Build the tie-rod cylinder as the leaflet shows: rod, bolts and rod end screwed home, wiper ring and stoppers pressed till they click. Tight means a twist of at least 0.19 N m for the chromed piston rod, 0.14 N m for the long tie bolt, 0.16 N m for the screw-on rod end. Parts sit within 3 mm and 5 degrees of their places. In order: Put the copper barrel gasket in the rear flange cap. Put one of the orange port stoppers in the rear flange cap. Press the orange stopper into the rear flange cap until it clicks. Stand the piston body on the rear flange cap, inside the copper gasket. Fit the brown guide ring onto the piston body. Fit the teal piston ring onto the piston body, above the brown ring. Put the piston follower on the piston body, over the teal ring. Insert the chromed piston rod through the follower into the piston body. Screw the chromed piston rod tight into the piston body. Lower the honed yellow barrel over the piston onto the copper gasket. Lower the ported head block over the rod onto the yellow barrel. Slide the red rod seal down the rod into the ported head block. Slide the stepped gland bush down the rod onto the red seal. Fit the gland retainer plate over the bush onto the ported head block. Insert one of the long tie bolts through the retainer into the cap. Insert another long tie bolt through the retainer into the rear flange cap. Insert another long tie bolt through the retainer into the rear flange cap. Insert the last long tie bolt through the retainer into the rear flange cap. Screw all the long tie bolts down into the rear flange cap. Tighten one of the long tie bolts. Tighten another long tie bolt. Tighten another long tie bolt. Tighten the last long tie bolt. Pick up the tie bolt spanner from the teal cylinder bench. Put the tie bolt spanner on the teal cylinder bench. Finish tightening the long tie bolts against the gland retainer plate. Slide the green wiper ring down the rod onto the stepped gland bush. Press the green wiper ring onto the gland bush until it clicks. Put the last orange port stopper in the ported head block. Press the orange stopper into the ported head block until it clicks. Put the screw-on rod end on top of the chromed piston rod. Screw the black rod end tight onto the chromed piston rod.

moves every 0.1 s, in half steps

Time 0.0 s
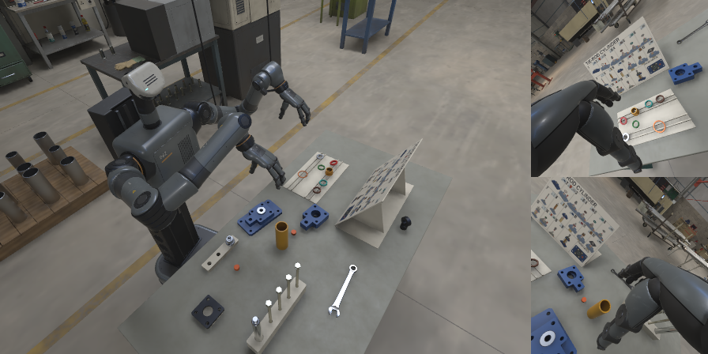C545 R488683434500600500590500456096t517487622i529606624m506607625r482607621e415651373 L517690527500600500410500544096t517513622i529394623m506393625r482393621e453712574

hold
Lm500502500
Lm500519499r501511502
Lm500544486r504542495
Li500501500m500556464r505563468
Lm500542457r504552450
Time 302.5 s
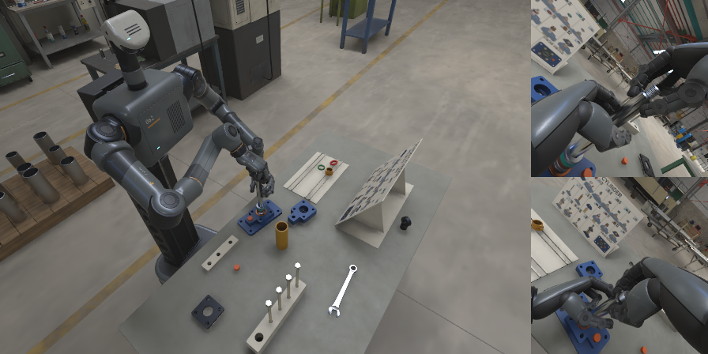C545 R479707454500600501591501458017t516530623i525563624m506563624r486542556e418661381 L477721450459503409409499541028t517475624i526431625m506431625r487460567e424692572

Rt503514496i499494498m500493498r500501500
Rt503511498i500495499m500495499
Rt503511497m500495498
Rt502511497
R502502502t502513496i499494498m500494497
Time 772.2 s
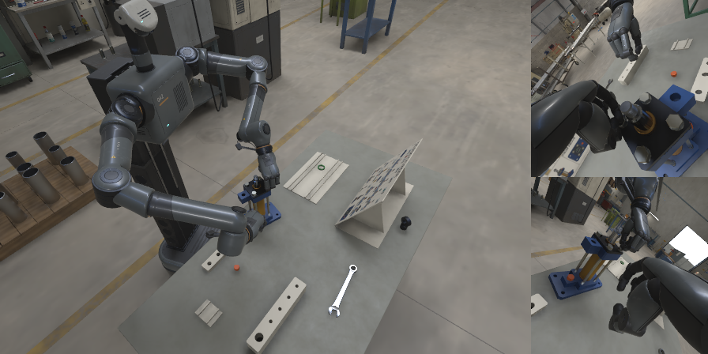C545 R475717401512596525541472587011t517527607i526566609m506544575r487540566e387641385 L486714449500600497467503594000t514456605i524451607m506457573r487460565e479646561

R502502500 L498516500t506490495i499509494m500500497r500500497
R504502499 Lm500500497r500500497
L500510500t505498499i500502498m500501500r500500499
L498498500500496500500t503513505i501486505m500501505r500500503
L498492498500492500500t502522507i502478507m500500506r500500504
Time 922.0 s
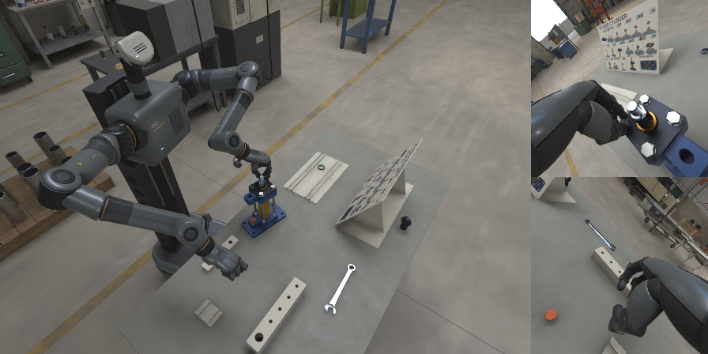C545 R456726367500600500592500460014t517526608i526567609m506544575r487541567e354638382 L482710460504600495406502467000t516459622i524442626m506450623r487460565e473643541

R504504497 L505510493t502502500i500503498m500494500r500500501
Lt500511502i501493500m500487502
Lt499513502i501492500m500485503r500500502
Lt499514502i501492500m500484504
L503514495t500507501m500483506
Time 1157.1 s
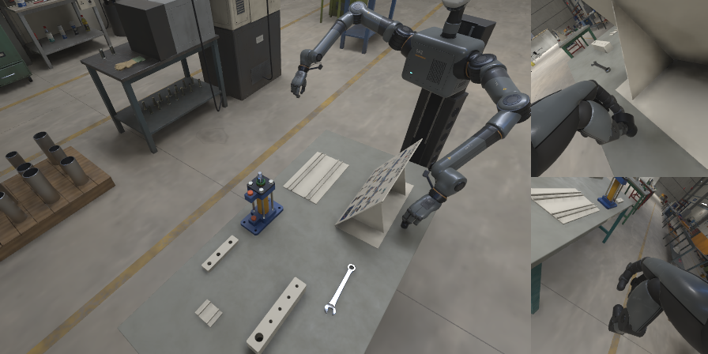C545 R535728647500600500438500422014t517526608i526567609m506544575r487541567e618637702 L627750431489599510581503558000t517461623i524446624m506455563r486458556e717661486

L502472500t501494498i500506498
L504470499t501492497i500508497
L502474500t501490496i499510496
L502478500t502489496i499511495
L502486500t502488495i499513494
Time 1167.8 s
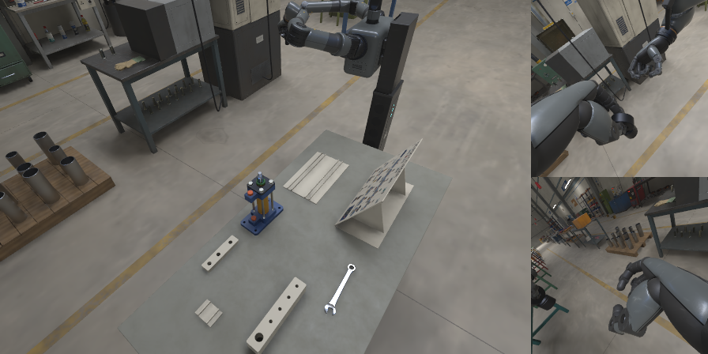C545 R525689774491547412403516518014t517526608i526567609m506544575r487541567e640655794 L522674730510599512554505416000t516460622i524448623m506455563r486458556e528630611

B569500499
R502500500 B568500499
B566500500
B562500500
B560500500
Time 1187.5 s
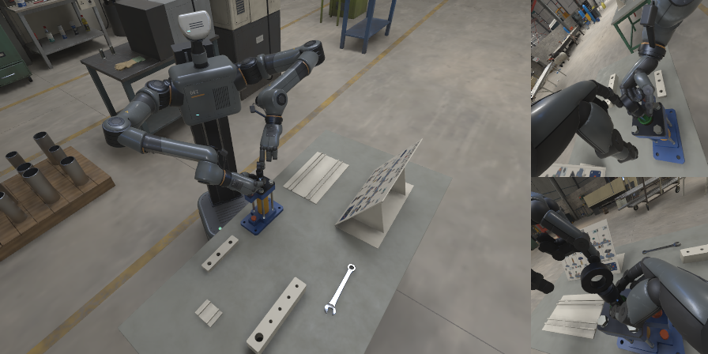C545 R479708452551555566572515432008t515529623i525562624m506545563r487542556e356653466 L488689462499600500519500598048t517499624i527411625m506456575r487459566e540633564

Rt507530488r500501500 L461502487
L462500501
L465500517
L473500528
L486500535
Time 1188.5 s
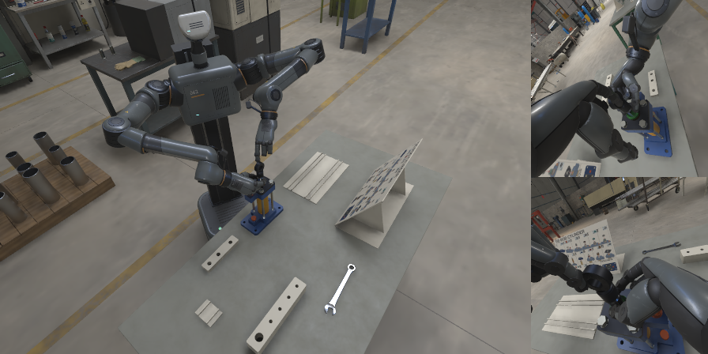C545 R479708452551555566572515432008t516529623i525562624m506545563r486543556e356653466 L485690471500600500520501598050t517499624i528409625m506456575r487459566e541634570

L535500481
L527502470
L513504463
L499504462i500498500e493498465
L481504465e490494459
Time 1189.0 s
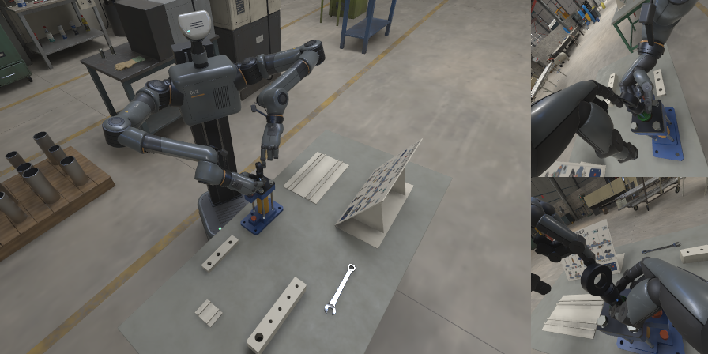C545 R479708452551555566572515432008t516529623i525562624m506545563r486543556e356653466 L489690463499600500519500598048t517499624i527412625m506456575r487459566e540634566

L468502474
L463502489
L464500501
L474500505
hold
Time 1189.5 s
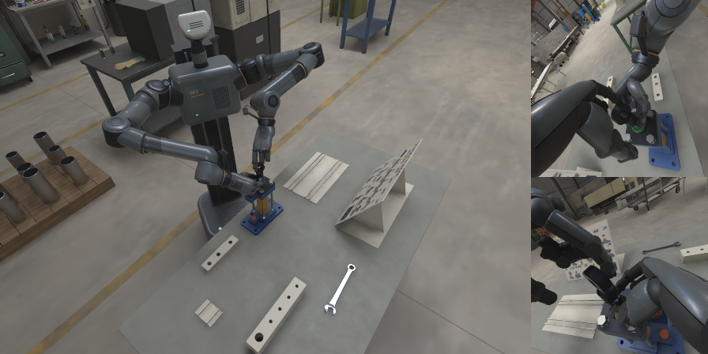C545 R479708452551554566572515432008t516528623i525562624m506545563r486543556e356653466 L482690461500600500519500598050t517499624i528408625m506456575r487459566e539634559

L496500501
hold
R500500500
hold
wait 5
L491500514
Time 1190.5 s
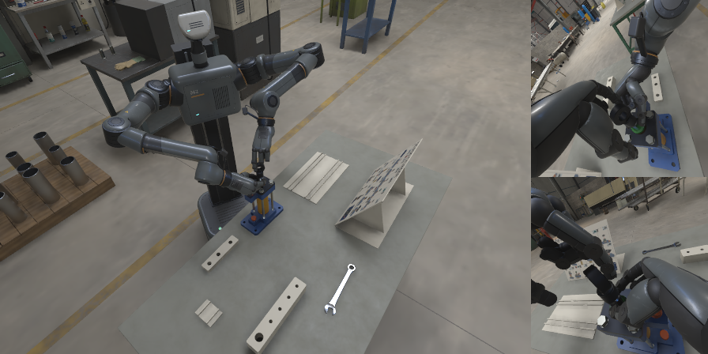C545 R479708452551555566572515432008t516529623i525562624m506545563r486543556e356653466 L481690461500600500519500598050t517499624i528408625m506456575r487459566e539634559

L483500528
L490500534
L503500536
L519500533
L531500524i500505501
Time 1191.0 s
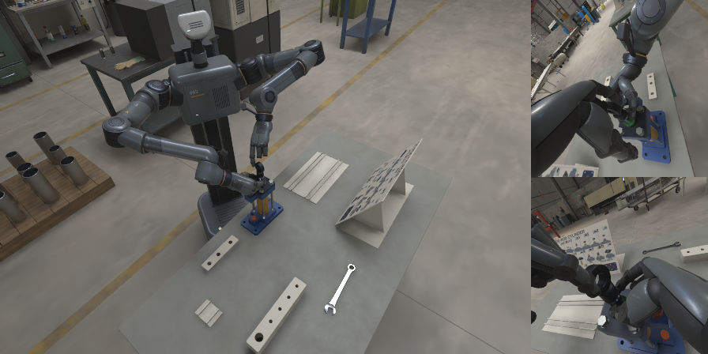C545 R479708452551554566572515432008t516529623i525562624m506545563r486543556e356653466 L480690469500600500520501598051t517499624i528406625m506456575r487459566e540633566

L540502508i500503501
L540502496
L535502483
L527502470502498498500
L511502463i500498499
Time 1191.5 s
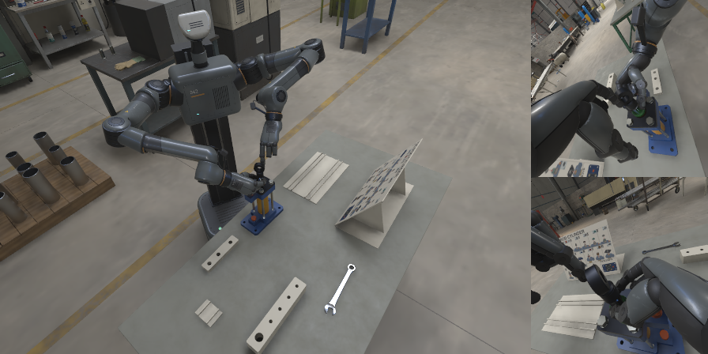C545 R479708452551555566572515432008t516529623i525562624m506545563r486543556e356653466 L489690468500600500520500598048t517499624i527412626m506456575r487459566e541634569

L499504462
L481504467e491496463
L470504473
L461500489
L460500504
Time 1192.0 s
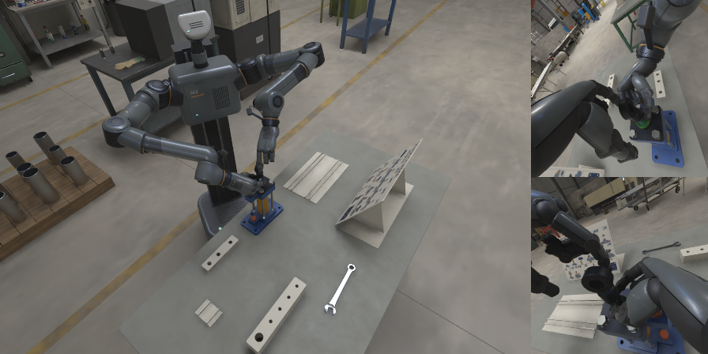C545 R479708452551554566572515432008t516528623i525562624m506545563r486543556e356653466 L485690460500600501519499598049t517499624i528409625m506456575r487459566e539634560

L467500517
L475500529
L489500537
Rt508531488 L503500538i500503501
L516500531
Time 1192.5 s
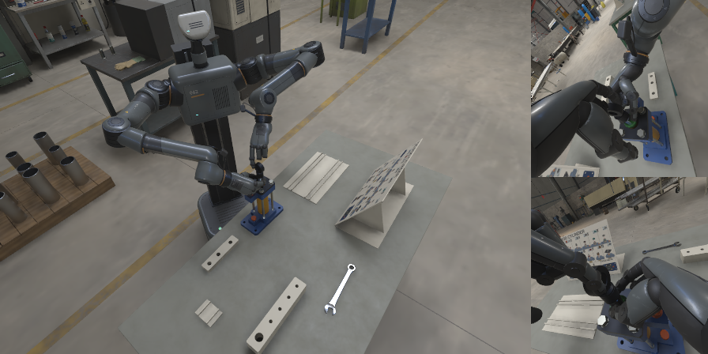C545 R479708452551554566572515432008t516528623i525562624m506545563r486543556e356653466 L479691467501600500519500598051t517499624i528406624m506456575r487459566e540633564

L529500523i500505501
L536500509
L538500497
L533500481i500501500
L527502472i500498500
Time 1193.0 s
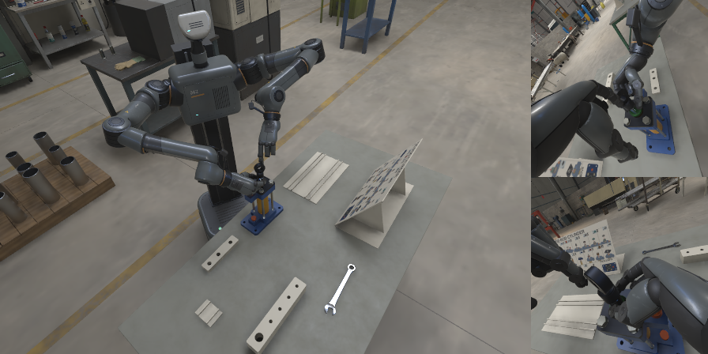C545 R479708452552555566572515432009t517528623i525562624m506545563r486543556e356653466 L488690469500600500520500598048t517499624i527412625m506456575r487459566e541634570

L515502481
L504502491
hold
hold
hold
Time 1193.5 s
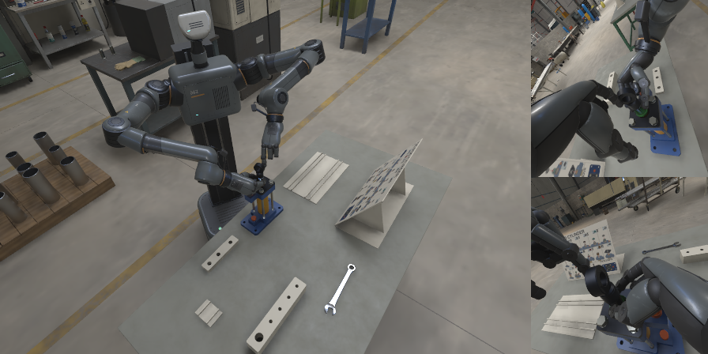C545 R479708452551555566572515432009t517528623i525562624m506545563r486543556e356653466 L490691467500600500519500598049t517499624i527411626m506456575r487459566e541634569

L501500496i500497499
L500500490
L500500488
L498500488i500497500e496494489
L498500488
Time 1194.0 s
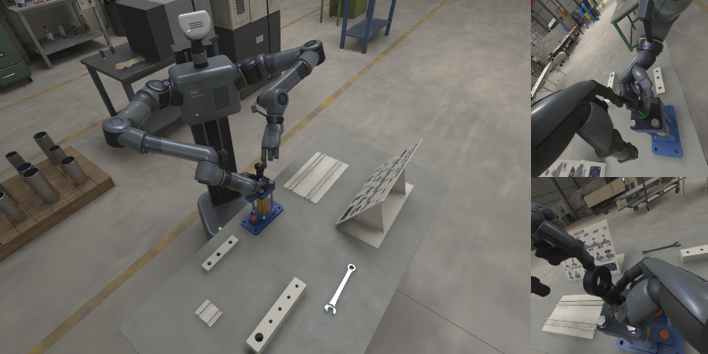C545 R479708452551555566572515432009t517528623i525562624m506545563r486543556e356653466 L490691465500600500519500598049t517499624i527411625m506456575r487459566e541634567

L496500489i500498500
L494500489
L492500489
L492500491
L490500492i500497499
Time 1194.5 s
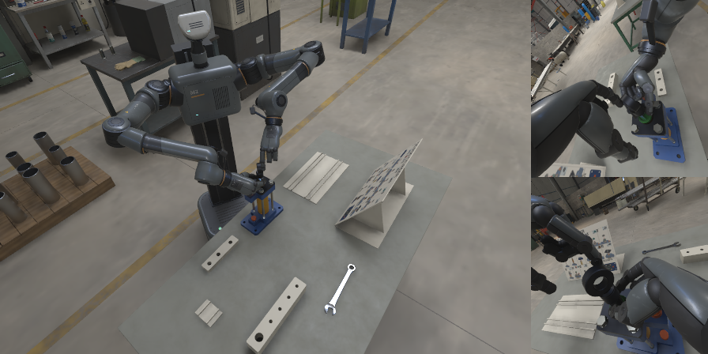C545 R479708452551555566572515432009t517528623i525562624m506545563r486543556e356653466 L489691462500600500519500598049t517499624i527411625m506456575r487459566e540634563

L491502494
L489500494
L489500496i500497500
L487500496
L487500498
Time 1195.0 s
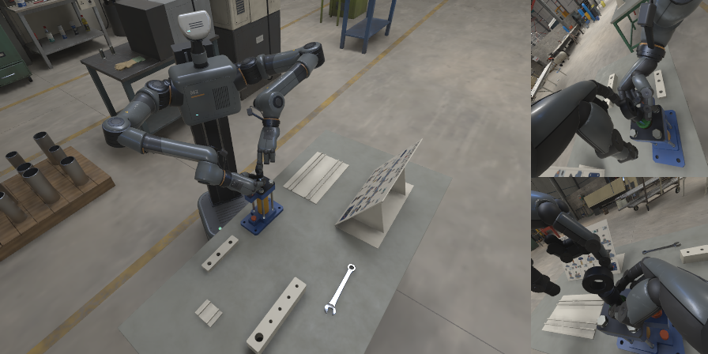C545 R479708452551555566572515432009t517528623i525562624m506545563r486543556e356653466 L486691460500600500519500598050t517499624i528408625m506456575r487459566e539634561

L488500500
L488500500
L488500502
L488500502
L489500504i500501500
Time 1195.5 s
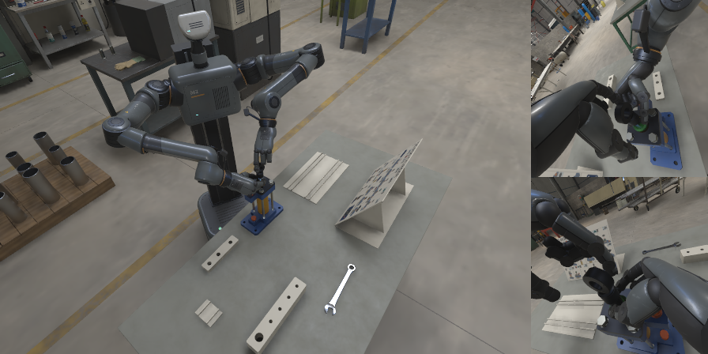C545 R479708452551555566572515432009t517528623i525562624m506545563r486543556e356653466 L483691460500600500519500598051t517499624i528407625m506456575r487459566e539634559

L489500506
L489500506
L489500508i500503501
L492500510
L494500509i500504501
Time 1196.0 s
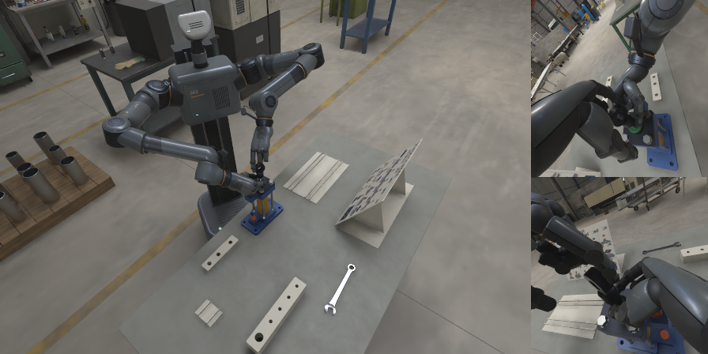C545 R479708452551554566572515432009t517528623i525562624m506545563r486543556e356653466 L480691462500600500519500598051t517499624i528406625m506456575r487459566e539634559

Rt506531488 L496500511i500505501
L496500511i500505500
L498502511i500504500
L500502512
L500500512
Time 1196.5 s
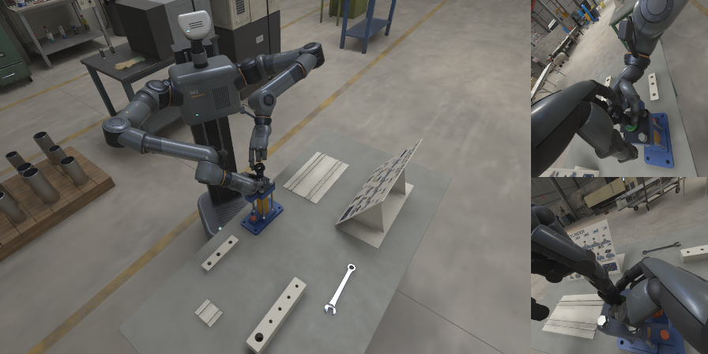C545 R479708452551554566572515432009t517528623i525562624m506545563r486543556e356653466 L479691465500600500519500598051t517499624i528407625m506456575r487459566e539634561

L502500512
L502500512i500504500
L504500511
R500500500 L501500496i500503500
Li500502501
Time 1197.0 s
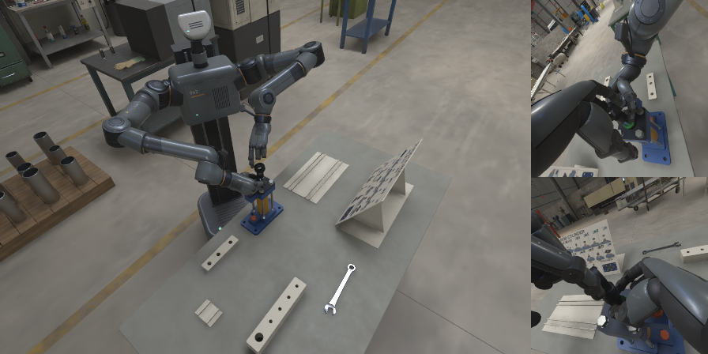C545 R479708452551554566572515432008t517529623i525562624m506545563r486543556e356653466 L478691467500600500520500598050t517499624i528407625m506456575r487459566e540634562

hold
Li500498500
hold
L502502500
L500500500t500495500i500503500
L494496499t500489500i499509500
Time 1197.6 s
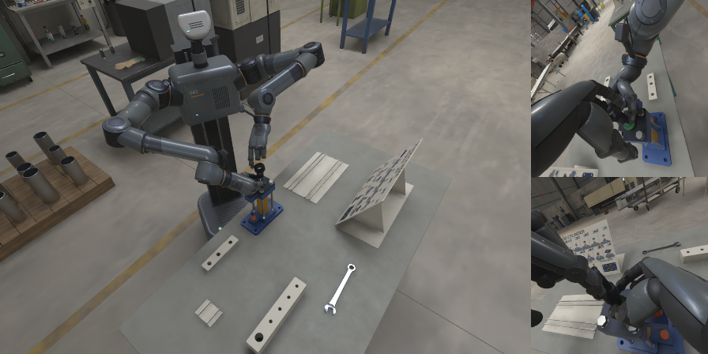C545 R479708452551555566572515432008t517529623i525562624m506545563r486543556e356653466 L478691466500600500520500598049t517498624i528409625m506456575r487459566e540634562

L488486500500500500500t500488500i499512500
L490476502500504502500t500489500i499512500
L498470498498506502500t500490500i499511500
L504472491498508500500i500505500
L507480482498512500500t500504500i500501500
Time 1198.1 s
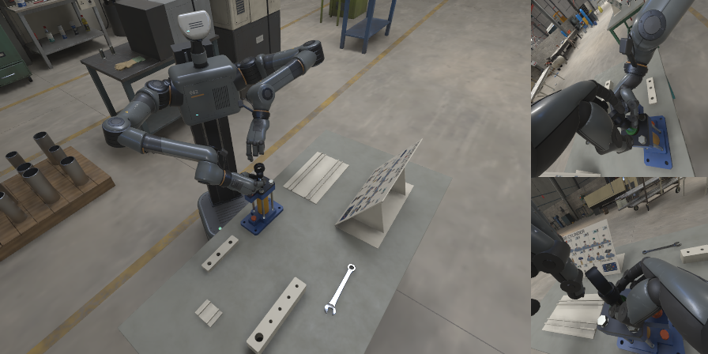C545 R479708452551555566572515432008t516529623i525562624m506545563r486543556e356653466 L477685466500600499523501597024t517482624i526426625m506456575r487459566e539632561

L508490470498514500500t500496499i499508498m500500499r500500499
L511496461498514500500t500501500i500502500m500500501r500500501
L510500459498514502500t500496500i500504500m500499500r500500501
L510500466496514503500t501485497i499513497m500500498r500500498
L508500476496514501500t500498500i500501500m500500499r500501500
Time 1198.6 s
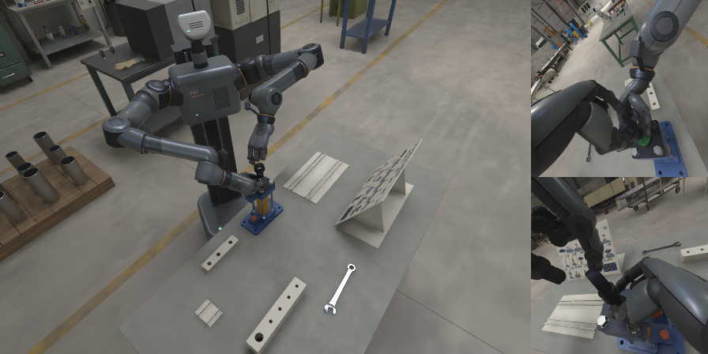C545 R479708452551554566572515432008t516529623i525562624m506545563r486543556e356653466 L479684456498600498536503593017t517478623i525433624m506456574r487459567e538634556

L503498485498510500500i501495501m500500501r500501500
Lr500500501
Lm500500501
hold
hold
hold
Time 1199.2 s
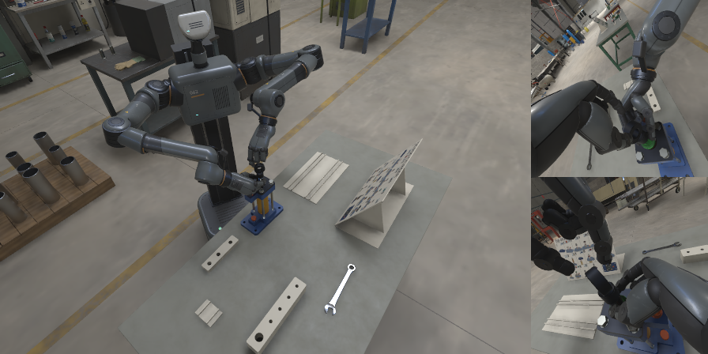C545 R479708452551555566572515432008t516529623i525562624m506545563r486543556e356653466 L480683454498600497540504591021t517479623i526428625m506456575r487460566e538634555

hold
L502500502
hold
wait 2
L502504500500492500500
L504508501500484500500e498494502
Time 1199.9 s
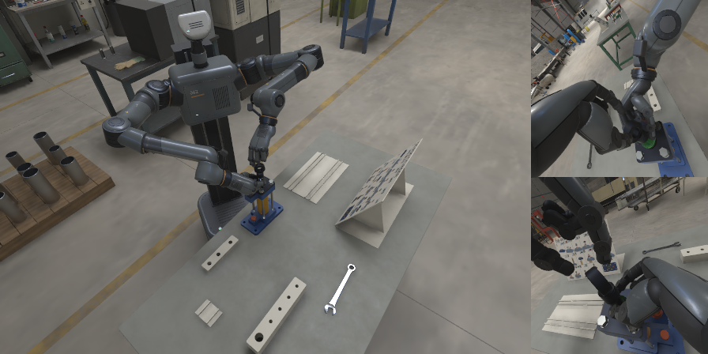C545 R479708452551554566572515432008t516529623i525562624m506545563r486543556e356653466 L480684454498600497538504592021t517479623i526428625m506456575r487460566e538634556

L504514501500486500500
L502518502498492500500
L500522502500496500500
L500520500
L500516500
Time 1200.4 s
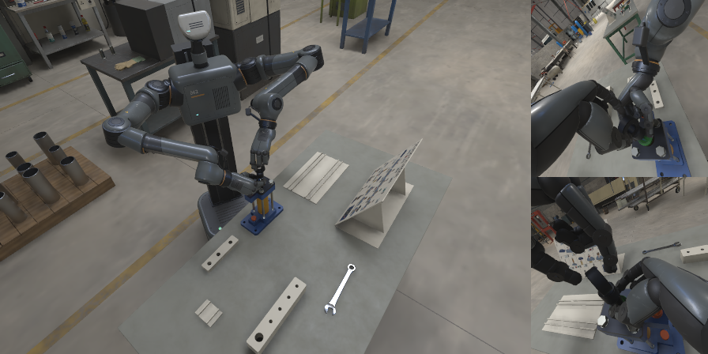C545 R479708452551555566572515432008t516529623i525562624m506545563r486543556e356653466 L481688455498600497531504595021t517479623i526428625m506456575r487460566e538635556

L500510500
L500504500
hold
hold
L500500500t500494500i500506500
hold
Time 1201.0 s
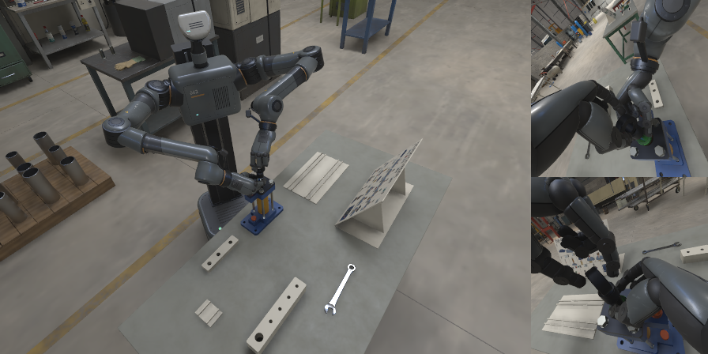C545 R479708452551555566572515432008t516529623i525562624m506545563r486543556e356653466 L481690455498600497531504595019t517479624i526429625m506456575r487460566e538636555

Li500506500
Lt500499500i500502500
Lt500493499i499509498m500500499r500500499
Lt501482495i498518494m500500497r500500497
Lt502474491i498525489
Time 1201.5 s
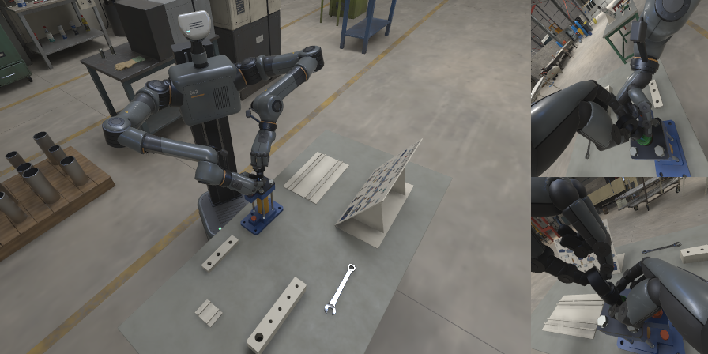C545 R479708452551554566572515432008t516529623i525562624m506545563r486543556e356653466 L481690455498600497531504595007t517471623i525438624m506456574r487460565e538636555

Lt502481494i498518493m500500497r500500497
L500498500498502500500t503486496i499514495m500500497r500500497
L500500502496506501500t501491498i499508498m500500497
L500500502498512502500t501495499i500505499m500500497r500500497
L500500500500518502500t500497499i500503499m500500497r500500497
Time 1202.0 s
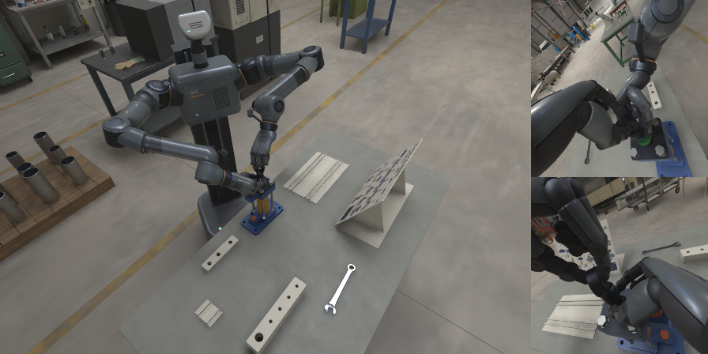C545 R479708452551555566572515432009t517528623i525562624m506545563r486543556e356653466 L481690455497600496537505593003t517468623i525440624m506456569r487460560e539636556

L500500498500520500500t500499500i500502499m500500497
L500502500500522500500t499499500i500501499m500500497r500499499
L500502500500516500500t498500500i500501500m500500499
L500500500500508500500i500501500m500500502r500499502
Lt498500500i500501500m500500503r500500503
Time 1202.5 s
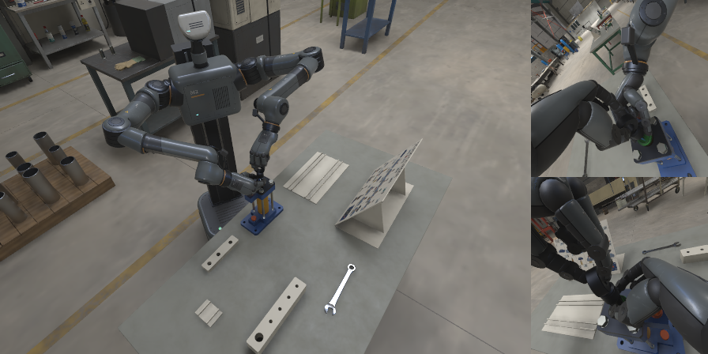C545 R479708452551555566572515432009t517528623i525562624m506545563r486543556e356653466 L481690454496600496549505587008t517471623i525438625m506456567r487459560e539637556

Li500501500m500500504r500500503
Lt499500500m500500503r500501503
Li500500499m500500503
Lr500500502
Lm500500502
Lt500498499i500502500r500500501
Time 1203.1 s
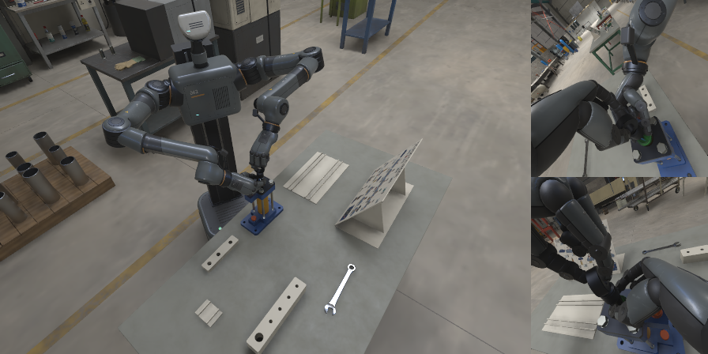C545 R479708452551555566572515432009t517528623i525562624m506545563r486543556e356653466 L481690454496600496549505587009t516472624i525437624m506456572r487459564e539637556

L500500500500508500500t500494499i499506499m500500499
L500500500500520500500t500490498i499510498m500500497r500500497
L500500500500528500500i499510497
L500500498500532500500t500493498i499507498m500500497e495502487
L500502498500534500500t500495498i500505498m500500497r500500497
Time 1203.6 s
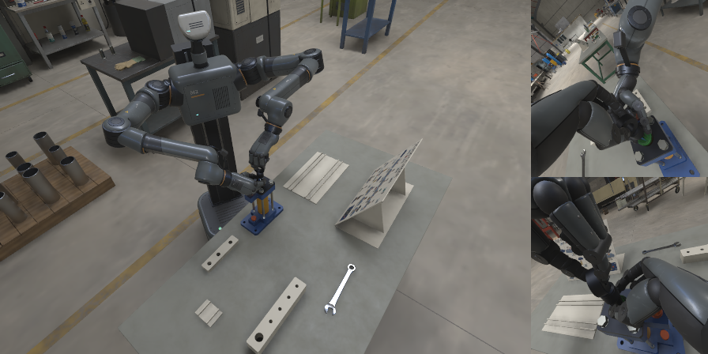C545 R479708452551555566572515432009t517528623i525562624m506545563r486543556e356653466 L480690454496600496564506577004t517469623i525440624m506456569r487459561e538637554

L498502500500534500500t500498500i500502500m500500497
L498502500500526500500t500499500i500501500m500500499r500499499
Lt498499500m500500501r500499501
Lm500500502r500500502
Lt497498500i500502500m500500503r500501503
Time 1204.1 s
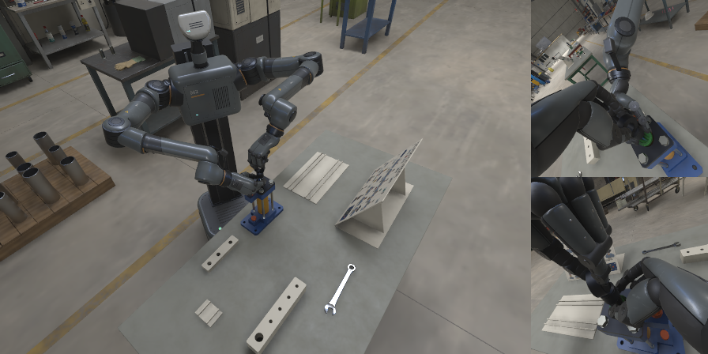C545 R479708452552555566572515432009t517528623i525562624m506545563r486543556e356653466 L480690454495600497577506564008t519471624i525437625m506456568r487458560e538640551

Lt497498500m500500503
Lm500500503r500500502
Lt498498499i500503499r500500502
Lm500500502
hold
Ri498473487 L500502500502506500500r500500501
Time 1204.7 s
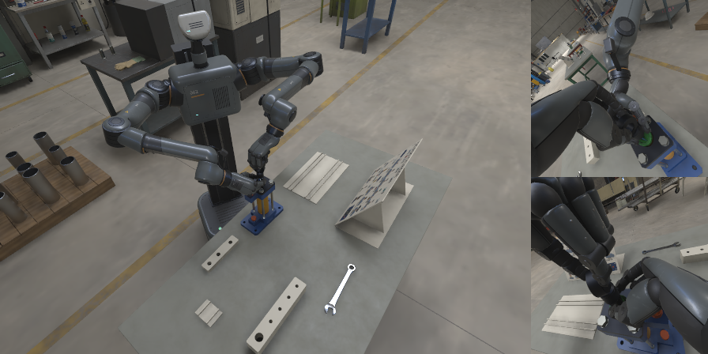C545 R479708452552554566572515432009t517528623i525562624m506545563r486543556e356653466 L480690454495600497577506564011t518473624i525435625m506456572r487459564e538640551

L500502500502512500500m500500501
L500502500500518500500r500500501
L500502500500520500500i500504499
L500502500500516500500t497495499i500506498m500500499
Lt499495499m500500498r500500498
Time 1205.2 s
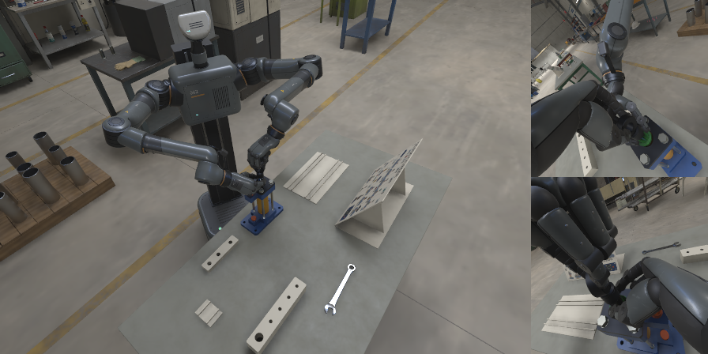C545 R479708452552555566572515432009t517528623i525562624m506545563r486543556e356653466 L480690454495600498585505553009t517473623i525437625m506456573r487459565e537642548

Li500504499
Lt501494499i500505499m500500498r500500497
Lt501493499i500506499m500500497r500500497
Lt500494499m500500497
Rt505532487 Lt500496499i500505499m500500497r500499498
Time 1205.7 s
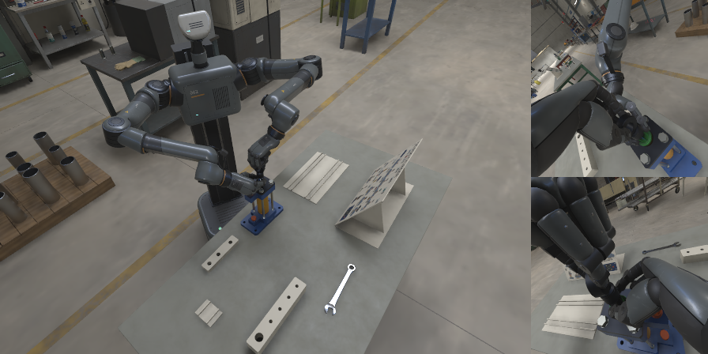C545 R479708452552555566572515432009t517528623i525562624m506545563r486543556e356653466 L480690454495600498585505553008t518472624i525437625m506456569r487459561e537642548

Lt499496499i500504499m500500499
Lt499497499i500504499m500500501r500500501
Rt506537483i497468483 Li500503499m500500502
Rt507539482i498466482 Lt499497499m500500503r500501503
Lt498497499i500503499
Lm500500502r500500502
Lt498495499i500505499
Lt498492499i499508498m500500499r500500499
Lt498490498i499510497m500500497r500500497
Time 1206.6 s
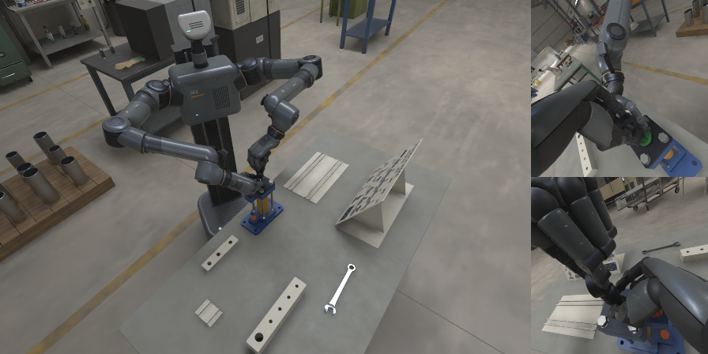C545 R479708452552554566572515432008t516528623i525561624m506545563r486543556e356653466 L480690454495600498585506553011t519473624i525436625m506456571r487459563e537642548

hold
Lt498493498i500508498m500500497r500500497
Lt498494499i500506499r500499498
Lt498495499i500505499r500499500
L500500500500506500500t497496499m500500501
L498500500500514500500i500504499m500500502r500500503
